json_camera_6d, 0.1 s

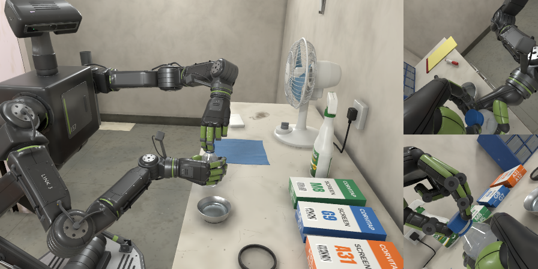R 61 80 949, 80 -17 57, 59 28 -75, 0, tips 17 42 118, 21 55 122, 4 55 122, -12 59 122, -27 65 109. L 24 30 900, -1 91 41, 27 -39 88, 18, tips 14 -31 123, 23 -64 125, 5 -65 125, -10 -43 56, -22 -42 51. Camera 540, 1 -91 -42
{"right": {"position": [0.061, 0.080, 0.949], "rotation": [0.029, -0.944, -0.328, 0.593, 0.281, -0.755], "gripper": 0.000, "thumb": [0.017, 0.042, 0.118], "index": [0.021, 0.055, 0.122], "middle": [0.004, 0.055, 0.122], "ring": [-0.012, 0.059, 0.122], "little": [-0.027, 0.065, 0.109]}, "left": {"position": [0.024, 0.030, 0.900], "rotation": [-0.962, -0.118, 0.245, 0.272, -0.393, 0.878], "gripper": 0.018, "thumb": [0.014, -0.031, 0.123], "index": [0.023, -0.064, 0.125], "middle": [0.005, -0.065, 0.125], "ring": [-0.010, -0.043, 0.056], "little": [-0.022, -0.042, 0.051]}}

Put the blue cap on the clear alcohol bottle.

{"right": {"position": [0.061, 0.080, 0.949], "rotation": [0.027, -0.944, -0.329, 0.595, 0.279, -0.753], "gripper": 0.000, "thumb": [0.019, 0.063, 0.109], "index": [0.020, 0.044, 0.118], "middle": [0.004, 0.055, 0.122], "ring": [-0.012, 0.059, 0.122], "little": [-0.028, 0.062, 0.109]}, "left": {"position": [0.025, 0.031, 0.900], "rotation": [-0.855, -0.219, 0.470, 0.519, -0.355, 0.778], "gripper": 0.003, "thumb": [0.015, -0.058, 0.112], "index": [0.021, -0.047, 0.119], "middle": [0.006, -0.050, 0.119], "ring": [-0.010, -0.043, 0.056], "little": [-0.022, -0.042, 0.051]}}
